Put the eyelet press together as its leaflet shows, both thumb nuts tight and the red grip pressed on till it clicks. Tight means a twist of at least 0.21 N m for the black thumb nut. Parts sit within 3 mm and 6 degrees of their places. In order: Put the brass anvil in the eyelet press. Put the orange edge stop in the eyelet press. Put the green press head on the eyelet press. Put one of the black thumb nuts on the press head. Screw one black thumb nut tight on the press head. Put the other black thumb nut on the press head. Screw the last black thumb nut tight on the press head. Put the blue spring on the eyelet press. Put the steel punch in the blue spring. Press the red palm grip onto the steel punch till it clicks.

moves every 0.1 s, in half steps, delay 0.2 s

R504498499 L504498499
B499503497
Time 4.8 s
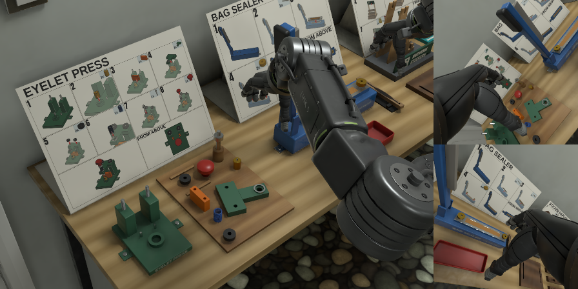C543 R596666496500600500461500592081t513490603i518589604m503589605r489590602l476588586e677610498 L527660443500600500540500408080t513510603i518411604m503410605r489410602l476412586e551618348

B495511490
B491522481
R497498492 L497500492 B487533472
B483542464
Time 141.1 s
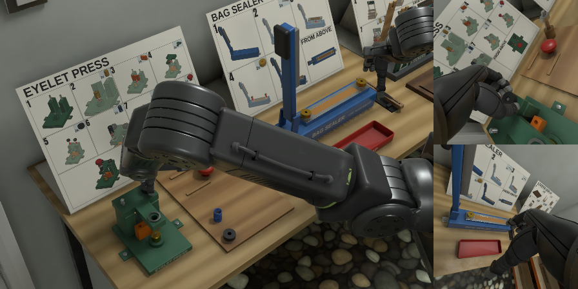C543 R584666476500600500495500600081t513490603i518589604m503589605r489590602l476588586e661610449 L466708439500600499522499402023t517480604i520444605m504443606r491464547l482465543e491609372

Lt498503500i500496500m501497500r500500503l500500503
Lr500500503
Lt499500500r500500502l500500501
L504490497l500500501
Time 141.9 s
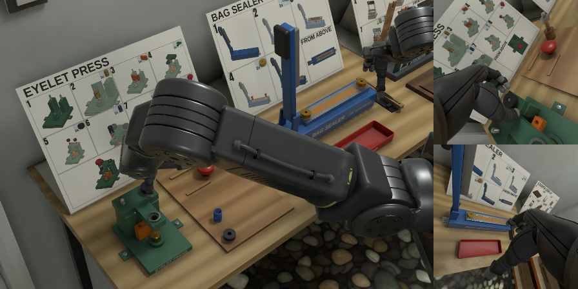C543 R584666476500600500495500600081t513490603i518589604m503589605r489590602l476588586e661610449 L466706439500600499522499402040t513487604i520435605m505434605r492465554l482466548e491608372

L563474480500520500500
L575486478500524500500
L581494475500526500500
L580500473500526500500
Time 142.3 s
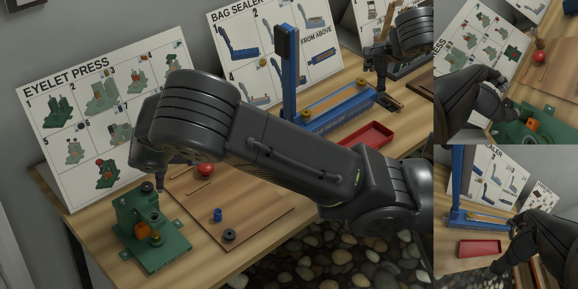C543 R584666476500600500495500600081t513490603i518589604m503589605r489590602l476588586e661610449 L474701437500600500513500401040t513487604i520435605m505434605r492466555l482467550e495602368

L580506471500524500500
L578512472500524498500
L578518470500524498500
L574524470500524498500
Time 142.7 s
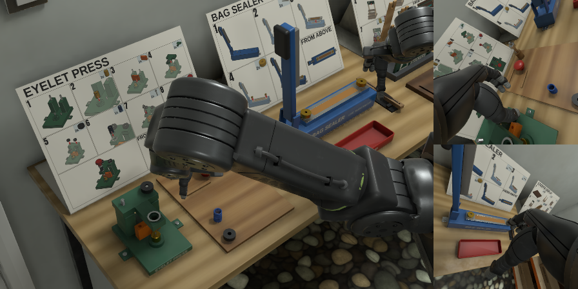C543 R584666476500600500495500600081t513490603i518589604m503589605r489590602l476588586e661610449 L487701433499600500499500400040t513487604i520435605m505434605r492466556l482467550e497601363

L572530471500522500500
L568538471500520500500
L564544474500516500500
L555552478500512500500
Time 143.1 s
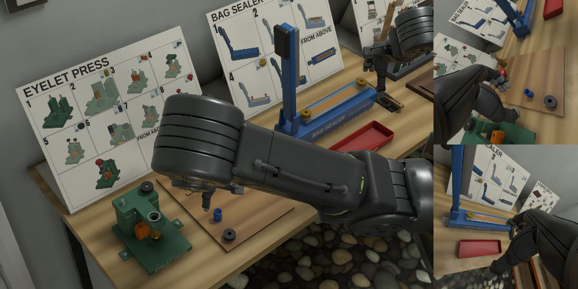C543 R584666476500600500495500600081t513490603i518589604m503589605r489590602l476588586e661610449 L499706428500600500486500401040t513487604i520435605m505434605r492466556l482467550e496603359

L544562484
L530566488
L517564493e470560516
L507554495
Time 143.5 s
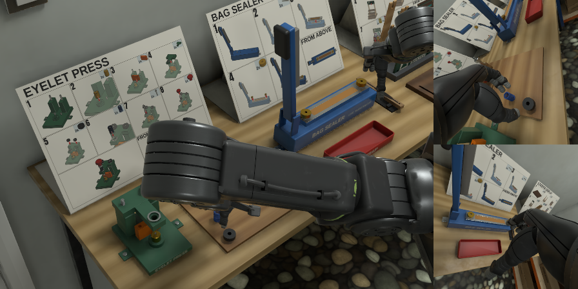C543 R584666476500600500495500600081t513490603i518589604m503589605r489590602l476588586e661610449 L508715425500600500479500402040t513487604i520435605m505434605r492466556l482467550e492611358

L504542497
L504526497
L502512498500502500500
L502504498
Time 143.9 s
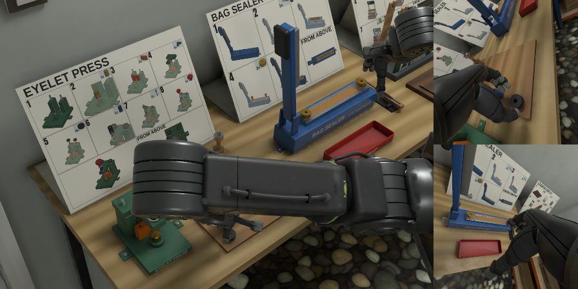C543 R584666476500600500495500600081t513490603i518589604m503589605r489590602l476588586e661610449 L509725424500600500479500402040t513487604i520435605m505434605r492466556l482467550e487621360

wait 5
L500500498
hold
hold
hold
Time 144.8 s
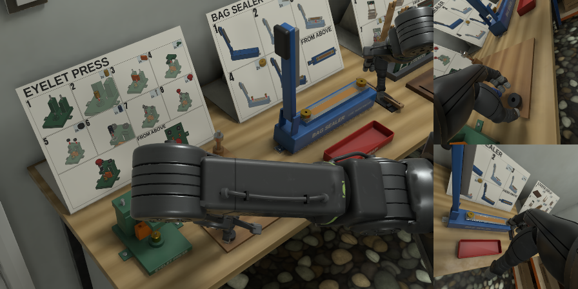C543 R584666476500600500495500600081t513490603i518589604m503589605r489590602l476588586e661610449 L509726424500600500478500402040t513487604i520435605m505434605r492466556l482467550e487622360

L504502499
L506504499
L506508499
L504512497
L504512497
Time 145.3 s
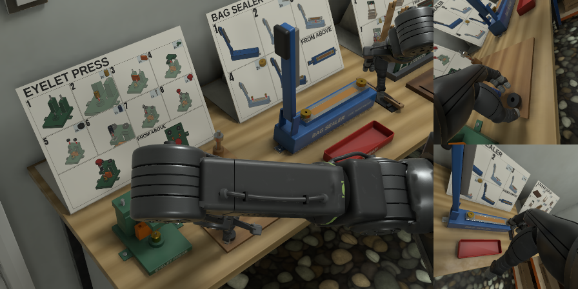C543 R584666476500600500495500600081t513490603i518589604m503589605r489590602l476588586e661610449 L509727424500600500478500402040t513487604i520435605m505434605r492466556l482467550e487623360

L504512497
hold
L502506500
hold
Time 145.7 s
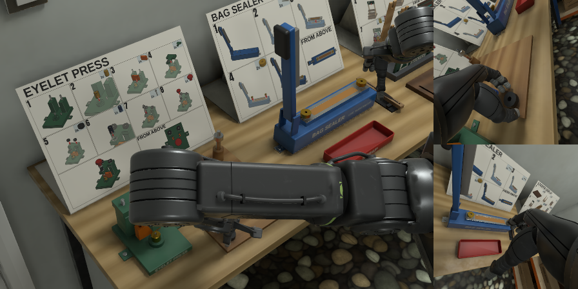C543 R584666476500600500495500600081t513490603i518589604m503589605r489590602l476588586e661610449 L509729424500600500478500402040t513487604i520435605m505434605r492466556l482467550e486625361

hold
hold
Lt500497500i499503500m500503500
Lt500495500i499505500m500505500
hold
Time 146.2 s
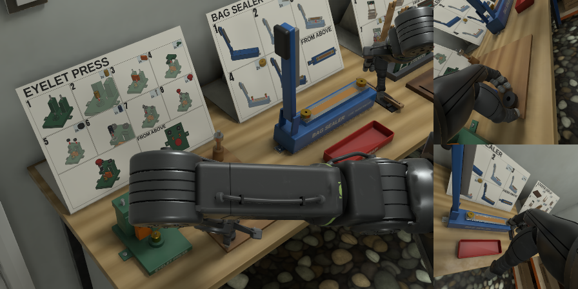C543 R584666476500600500495500600081t513490603i518589604m503589605r489590602l476588586e661610449 L509730424500600500478500402040t513487604i520435605m505434605r492466556l482467550e486626361

Lt500496500i500505500m500505500
Lt500496500i500505500m500505500
Li500505500m500505500
Lt500496500i500505500m500505500
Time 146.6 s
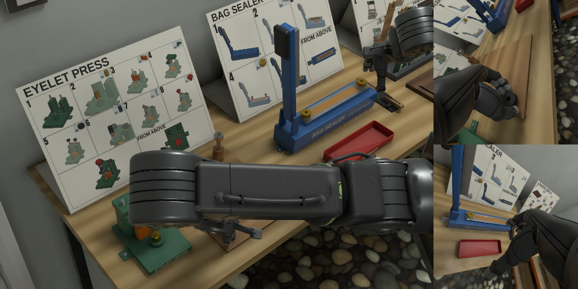C543 R584666476500600500495500600081t513490603i518589604m503589605r489590602l476588586e661610449 L509730424500600500478500402029t513482604i520441605m505440605r492466556l482467550e486626361

Lt500496500i500505500m500505500
Lt500501500i500505500m500503500
Lt500493499i500503499m500503499r500500499l500500499
Lt501484496i499506498m499506497r500500498l500500498
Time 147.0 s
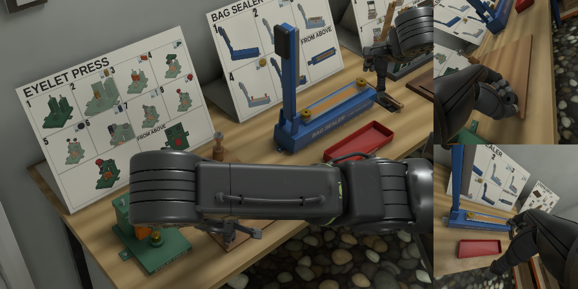C543 R584666476500600500495500600081t513490603i518589604m503589605r489590602l476588586e661610449 L509730424500600500478500402022t513480605i520446606m506445606r492466556l482467550e486626361

Lt502475492i499508497m499509496r500500497
Lt502478493l501500498
Lt502478493i498511497m500511496r500500498l501500498
Li498511496m500512495r500500498
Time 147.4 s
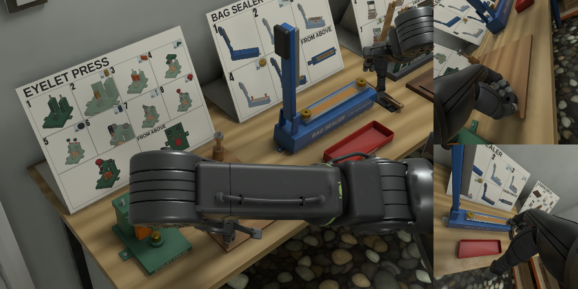C543 R584666476500600500495500600081t513490603i518589604m503589605r489590602l476588586e661610449 L509730424500600500478500402019t513478604i520447605m505445605r492466553l482467548e486626361

L504490497500498500500r500500498l500500498
L504476497r500500498l500500498
L502456498500494500500
L500436500500490500500r500500498l500500498
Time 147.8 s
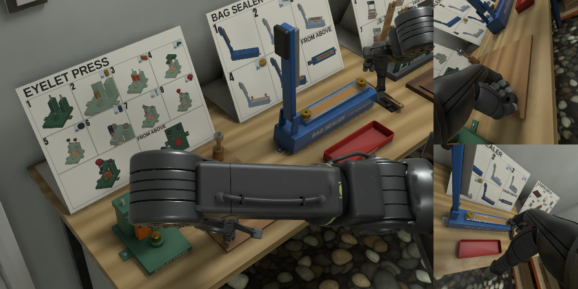C543 R584666476500600500495500600081t513490603i518589604m503589605r489590602l476588586e661610449 L509729424500600500479500402018t513478604i520447605m505446605r492467551l483467546e486626361

L496430501500480500500
L492432499500468500500
L486442499500460500500
L482454499500456500500m500511496r500499499l500499499
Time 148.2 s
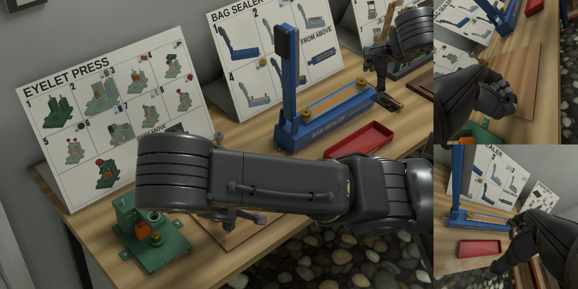C543 R584666476500600500495500600081t513490603i518589604m503589605r489590602l476588586e661610449 L509719425500600500486500401018t513478604i520447605m505446605r492467549l482467544e489617359

L480464500500454500500
L480468500500452500500
L480472500500452500500
L476476500500452500500r500499499l500499500
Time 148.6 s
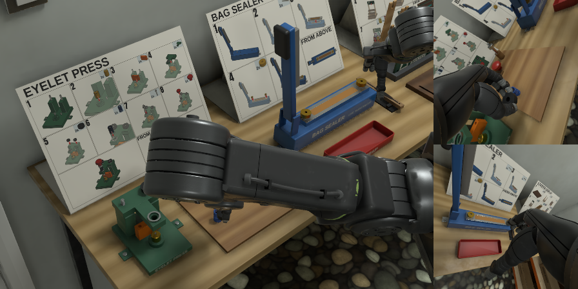C543 R584666476500600500495500600081t513490603i518589604m503589605r489590602l476588586e661610449 L506711425500600500512500401018t513478604i520447605m506445605r492466548l482466543e493610357

L472480501500454500500
L476484500500462500500
L484490499500476502500
Lr499499499
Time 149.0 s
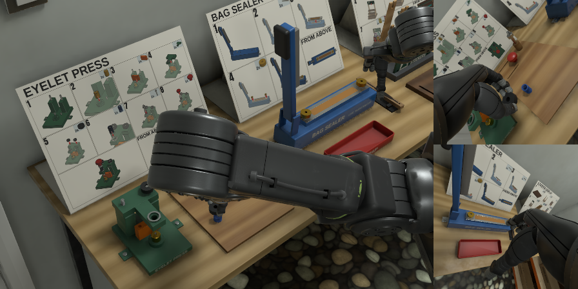C543 R584666476500600500495500600081t513490603i518589604m503589605r489590602l476588586e661610449 L501708425501600500539499408018t513478604i520447605m506445605r492465547l482465543e494607357

hold
hold
hold
L491492504500492500500
L477484508500484500500
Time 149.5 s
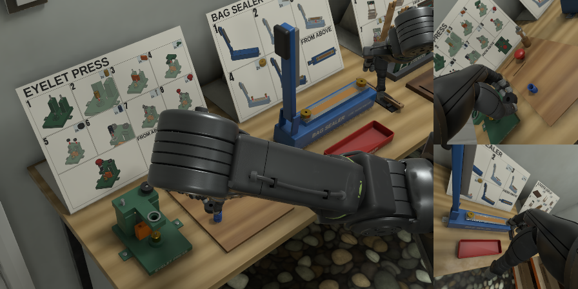C543 R584666476500600500495500600081t513490603i518589604m503589605r489590602l476588586e661610449 L500707425500600500546500411018t513478604i520447605m506445605r491464547l482465543e495606357

L457474512500472500500e511476516
L444468514500464502500
L440466515500456502500
L441470513500454502500
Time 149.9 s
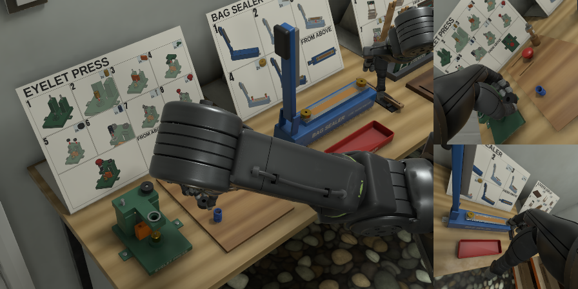C543 R584666476500600500495500600081t513490603i518589604m503589605r489590602l476588586e661610449 L495704427501600499555499416018t513478604i520448605m506445605r491464547l482465543e495605358

L448480507500452502500
L454486502500452502500
L457490500500452500500e496502521
L461490499500452500500
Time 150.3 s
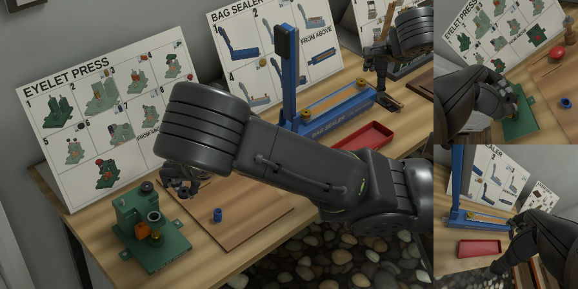C543 R584666476500600500495500600081t513490603i518589604m503589605r489590602l476588586e661610449 L485700429500600499575500434018t513478604i520448605m506446605r491464547l482465543e497601361

L465492498500452502500
L467492500500452502500
L469494498500454502500
L471496497500454500500
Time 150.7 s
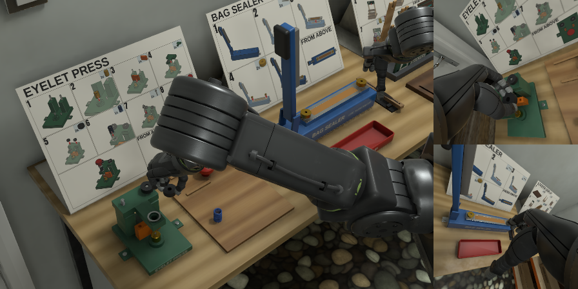C543 R584666476500600500495500600081t513490603i518589604m503589605r489590602l476588586e661610449 L478699429500600499591500458018t513478604i520448605m506446605r491464547l482465543e496602365

L473496497500454500500
L473496497500452502500e488514525
L475496494500452502500
L475494494500452502500
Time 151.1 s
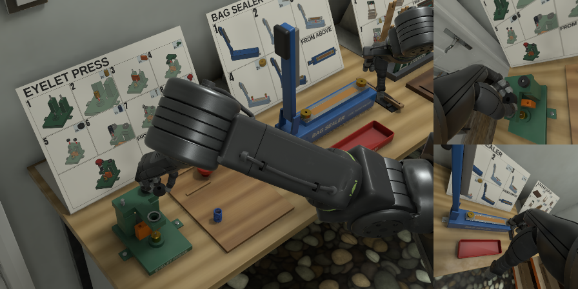C543 R584666476500600500495500600081t513490603i518589604m503589605r489590602l476588586e661610449 L472698429500600500599500484018t513478604i520448605m506446605r491464547l482465543e494604367

L477494494500452500500
L475494494500452500500e491512528
L475498496500454500500e500498543
L473498499500454502500t503478492i499509497m499512495e504490554
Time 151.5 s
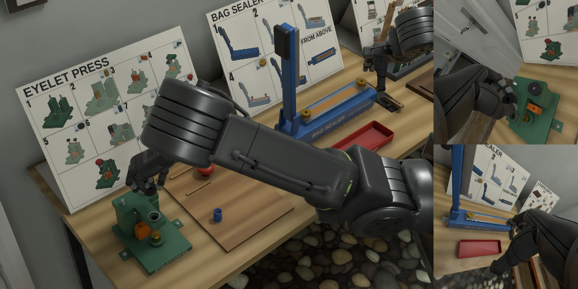C543 R584666476500600500495500600081t513490603i518589604m503589605r489590602l476588586e661610449 L468698428500600500599500513018t513478604i520448605m506446605r491464547l482465543e492607371

L470500501500454502500e504494556
L466500502500452502500e506494558
L464502503500452500500e510496563
L462502503500452500500e507502562
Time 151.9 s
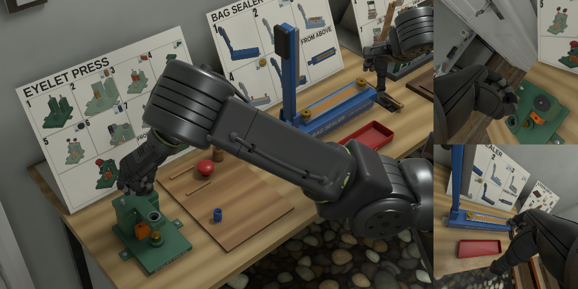C543 R584666476500600500495500600081t513490603i518589604m503589605r489590602l476588586e661610449 L463698429500600500592500539018t514477604i520448605m505446605r491464547l482465543e493606378

L464504503500454500500e507506562
L468506502500454502500e510508563
L478508502500458502500e513508561
L488512500502464502500
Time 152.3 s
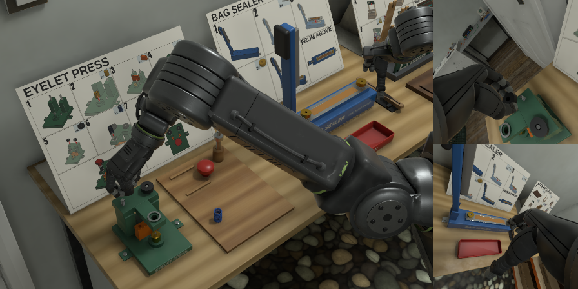C543 R584666476500600500495500600081t513490603i518589604m503589605r489590602l476588586e661610449 L456699429500600499577500563018t514477604i521447605m505446605r491464547l482465543e494606389

L496516499502474500500
L499520496500482500500
L499516496500490500500
hold
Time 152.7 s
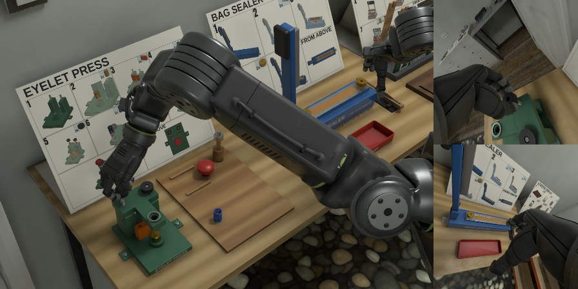C543 R584666476500600500495500600081t513490603i518589604m503589605r489590602l476588586e661610449 L453702430500600500563500578018t514477604i521447605m505446605r491464547l482465543e495608396

hold
hold
hold
L504500497
L504502499
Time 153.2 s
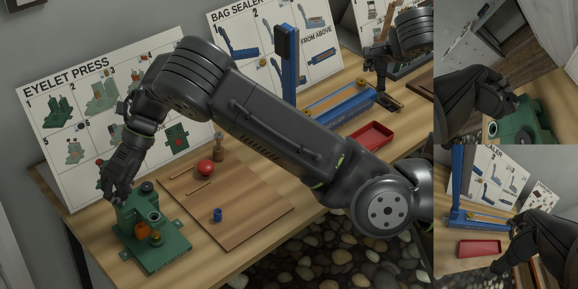C543 R584666476500600500495500600081t513490603i518589604m503589605r489590602l476588586e661610449 L453703430500600500561500579018t514477604i521447605m505446605r491464547l482465543e494610397

L502504500t501479493i498510497
L502504498
L502504498
hold
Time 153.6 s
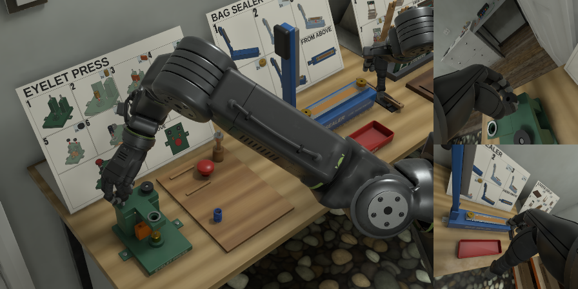C543 R584666476500600500495500600081t513490603i518589604m503589605r489590602l476588586e661610449 L453704430500600500561500579018t514477604i521447605m505446605r491464547l482465543e494610398

L504504497
L504504497
hold
hold
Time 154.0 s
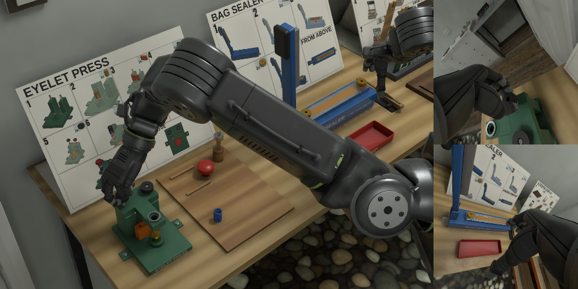C543 R584666476500600500495500600081t513490603i518589604m503589605r489590602l476588586e661610449 L453705430500600500561500579018t514477604i520447605m505446605r491464547l482465543e494611398

hold
L502500500
L502502500
L502504500
L502504498
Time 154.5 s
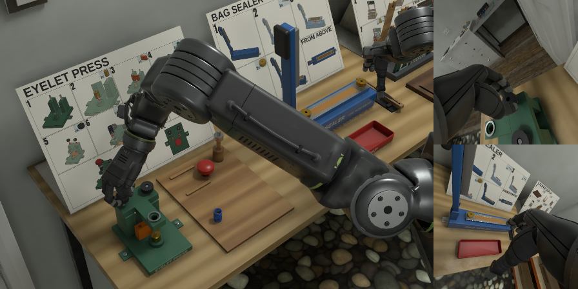C543 R584666476500600500495500600081t513490603i518589604m503589605r489590602l476588586e661610449 L453706430500600500561500579018t514477604i520447605m505446605r491464547l482465543e494611398

L502504498
L502504498
hold
hold
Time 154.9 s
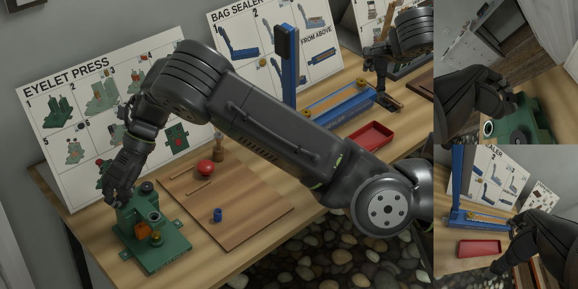C543 R584666476500600500495500600081t513490603i518589604m503589605r489590602l476588586e661610449 L453707430500600500561500579018t514477604i520447605m505446605r491464547l482465543e493612398

hold
L502502498500510500500e503496506
L502502498500524500500
L502502498500542500500
L504500499500556500500t500478493
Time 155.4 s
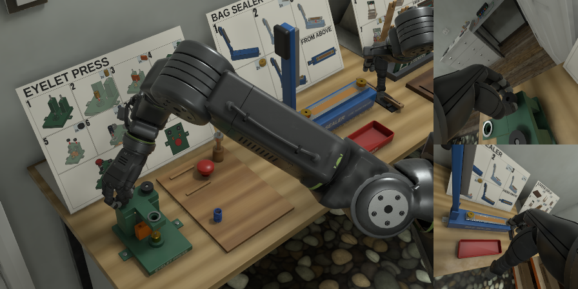C543 R584666476500600500495500600081t513490603i518589604m503589605r489590602l476588586e661610449 L453707430500600500562500579018t514477604i520447605m505446605r491464547l482465543e493612399

L504500499500564500500
L504500499500568500500
L504500497500570500500e511474480
L504500497500570500500
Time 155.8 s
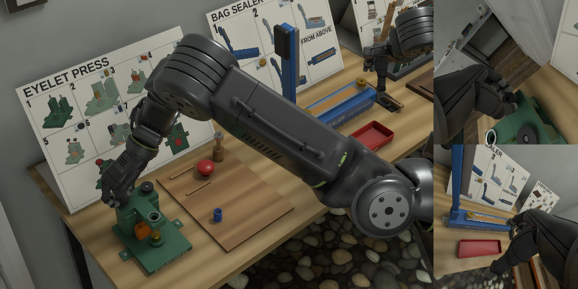C543 R584666476500600500495500600081t513490603i518589604m503589605r489590602l476588586e661610449 L453707430500600500581501558018t514477604i520448605m505446605r491464547l482465543e495608396

L504500497500570500500
L502500498500568500500
L502500498500568500500
L502500498500568500500
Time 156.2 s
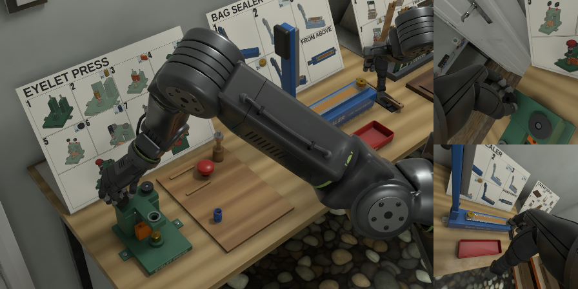C543 R584666476500600500495500600081t513490603i518589604m503589605r489590602l476588586e661610449 L453707430499600500598501521018t513478604i520448605m505446605r491464547l482465543e496604392

L504500497500570500500
L504500497500570500500
L504500497500570500500
L502502498500568500500
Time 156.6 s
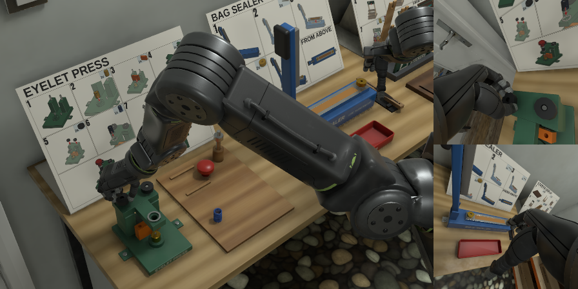C543 R584666476500600500495500600081t513490603i518589604m503589605r489590602l476588586e661610449 L453707430500600500598500482018t513478605i520448605m505446605r491464547l482465543e496602386

L501502496500568500500
L501502496500568500500
L501500496500570500500
L502500498500570500500
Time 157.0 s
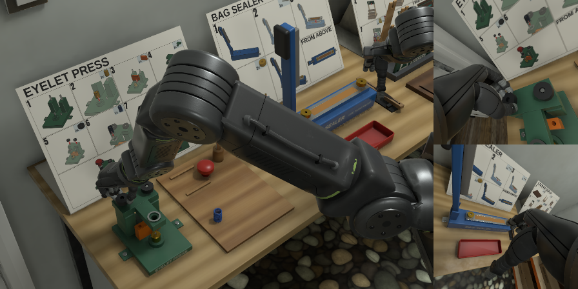C543 R584666476500600500495500600081t513490603i518589604m503589605r489590602l476588586e661610449 L454707430500600500583500445018t513478605i520448605m505446605r491464547l482465543e494603377

L502502498500568500500
L501500496500568500500
L501500496500568500500
L502500498500570500500
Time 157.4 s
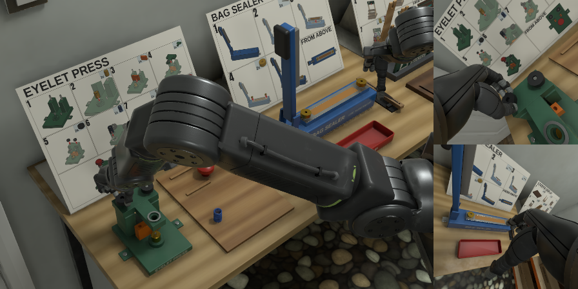C543 R584666476500600500495500600081t513490603i518589604m503589605r489590602l476588586e661610449 L454707430500600500555500416018t514478605i520448605m505446605r491464547l482465543e492607370

L500500498500570500500e483540483
L500500498500568500500
L499500496500568500500
L500500498500568500500
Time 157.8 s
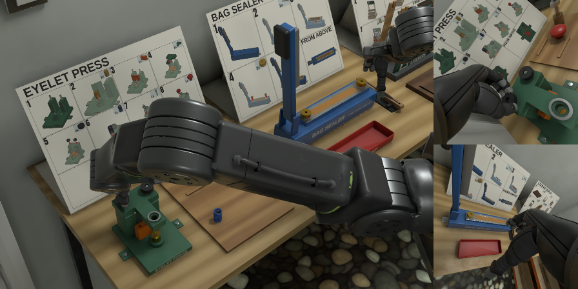C543 R584666476500600500495500600081t513490603i518589604m503589605r489590602l476588586e661610449 L454707430500600500517500401017t514478605i520448605m505446605r491464547l482465543e490612366

L500500498500570500500
L500500498500570500500
L500500498500568500500
L500500498502566500500
